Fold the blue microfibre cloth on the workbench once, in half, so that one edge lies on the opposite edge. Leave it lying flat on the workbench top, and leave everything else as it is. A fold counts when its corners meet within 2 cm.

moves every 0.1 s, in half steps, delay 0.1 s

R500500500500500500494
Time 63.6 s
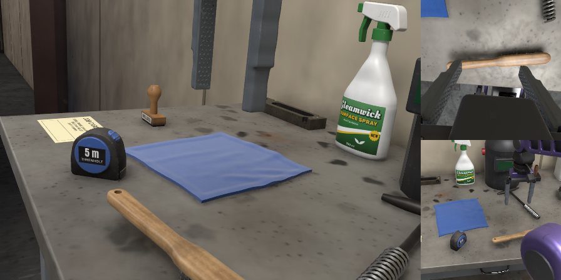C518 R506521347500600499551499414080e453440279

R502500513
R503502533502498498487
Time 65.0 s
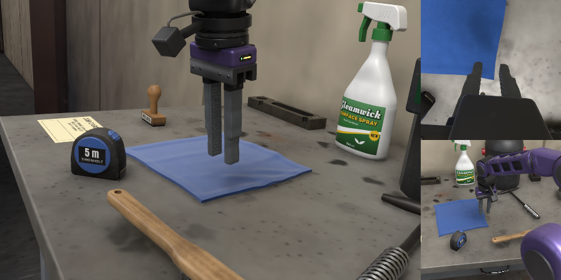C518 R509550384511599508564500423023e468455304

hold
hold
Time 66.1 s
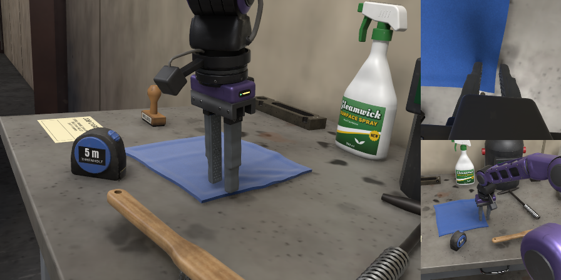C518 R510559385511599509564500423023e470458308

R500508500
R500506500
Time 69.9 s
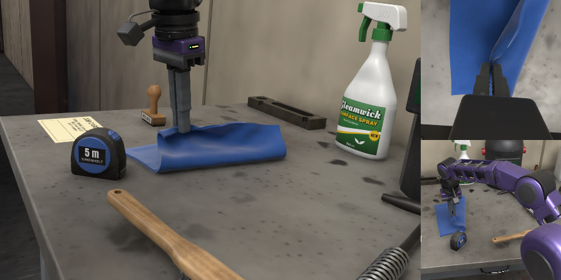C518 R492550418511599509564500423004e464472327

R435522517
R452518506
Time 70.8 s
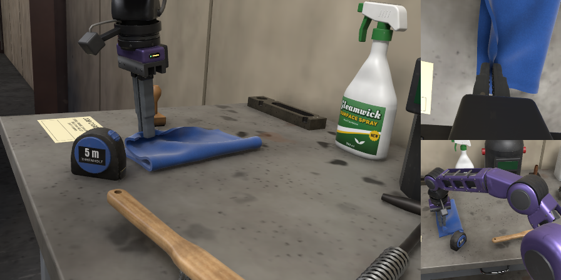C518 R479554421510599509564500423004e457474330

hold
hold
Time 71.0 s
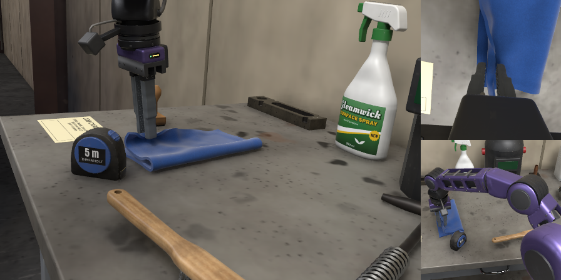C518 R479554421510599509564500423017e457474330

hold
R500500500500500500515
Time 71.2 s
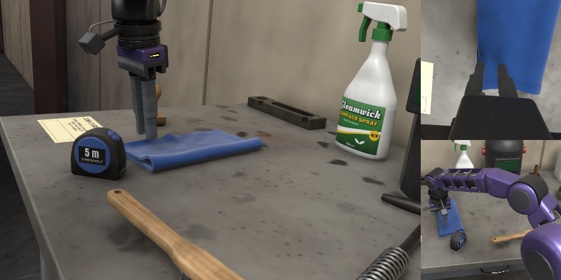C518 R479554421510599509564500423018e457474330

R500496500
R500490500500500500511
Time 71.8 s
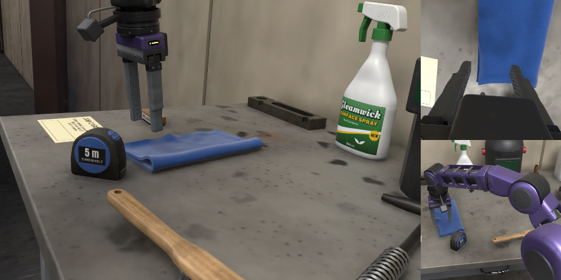C518 R478549421510599509564500423054e457472329

R483432484
R479432481500500500513
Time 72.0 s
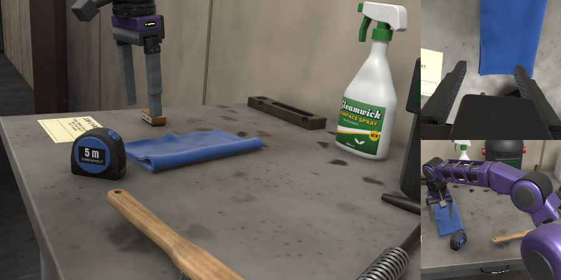C518 R477541419511599509564500423067e456470328

R472436478
R469444473
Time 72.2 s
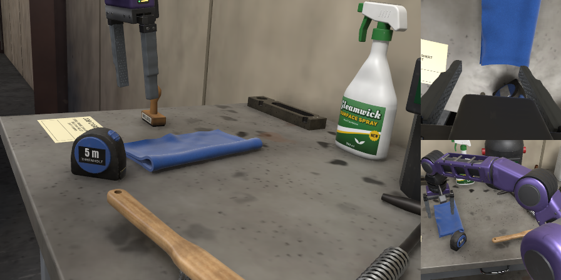C518 R474534417511599509564500423080e454466325

R472460478
R479476481
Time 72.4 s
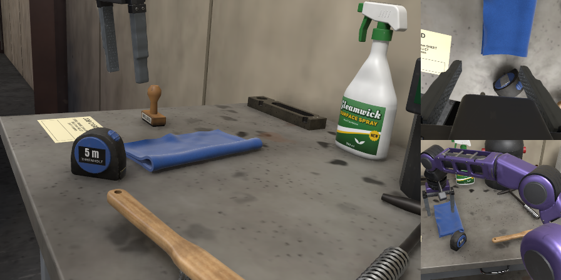C518 R471528414511599509564500423080e452462322

R487492491
R496498497
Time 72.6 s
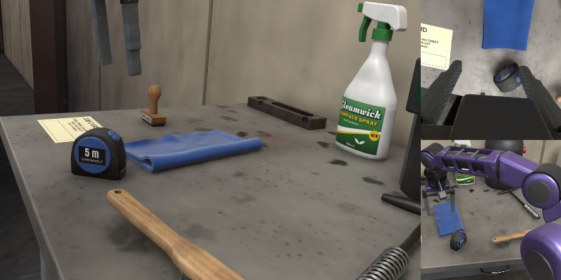C518 R469526412511599509564500423080e451460320

hold
hold
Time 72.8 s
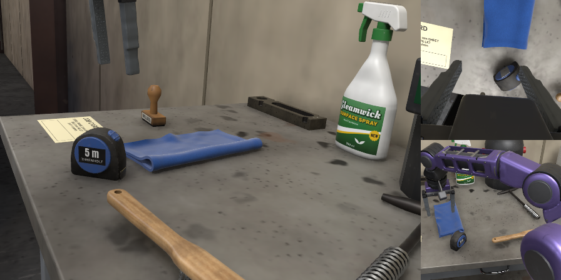C518 R469526412511599509564500423080e451460319

R500500500
hold
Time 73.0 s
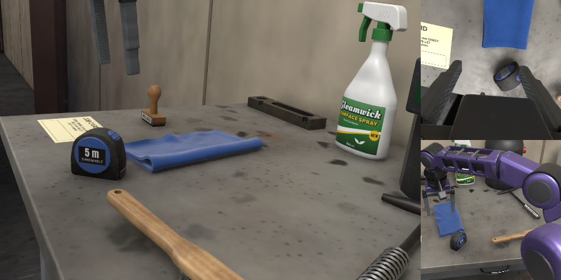C518 R469526412511599509564500423080e451460320

hold
hold
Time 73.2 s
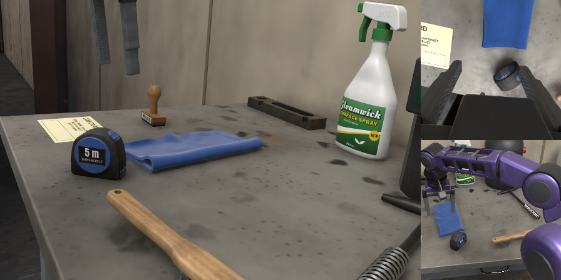C518 R469526412511599509564500423080e451460320

hold
hold
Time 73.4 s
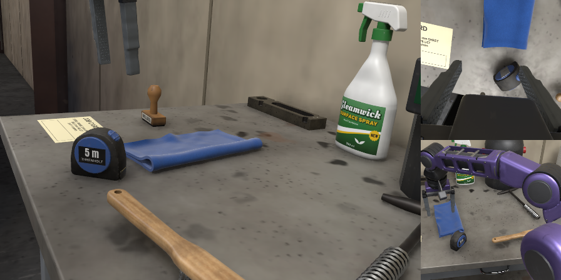C518 R469526412511599509564500423080e451460320

hold
hold
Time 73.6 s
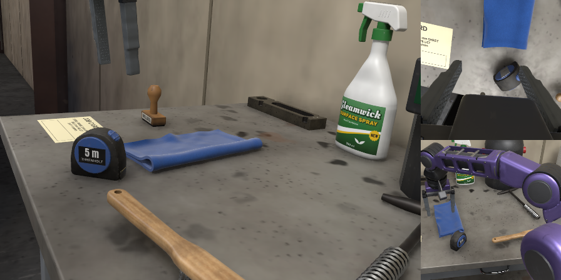C518 R469526412511599509564500423080e451460320

done
